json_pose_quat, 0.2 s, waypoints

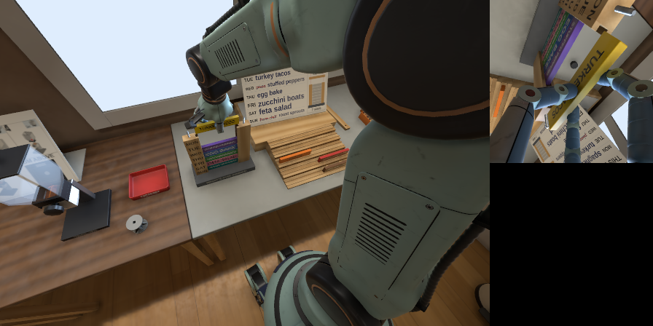R 481 66 271, 31 -4 -95, 94 -10 32, 34, tips 0 0 141, 30 21 147, -31 21 147. Base. Camera 40 179 692, 52 -25 -82, -43 -90 0
{"arm": {"position": [0.481, 0.066, 0.271], "rotation": [0.121, 0.733, 0.661, 0.105], "gripper": 0.034, "thumb": [0.000, 0.000, 0.141], "index": [0.030, 0.021, 0.147], "middle": [-0.031, 0.021, 0.147]}, "base": [0.000, 0.000, 0.000]}

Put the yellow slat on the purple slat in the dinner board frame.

{"arm": {"position": [0.482, 0.070, 0.261], "rotation": [0.125, 0.730, 0.663, 0.108], "gripper": 0.020, "thumb": [0.000, 0.013, 0.131], "index": [0.026, 0.010, 0.145], "middle": [-0.026, 0.009, 0.144]}, "base": [0.000, -0.001, 0.000]}
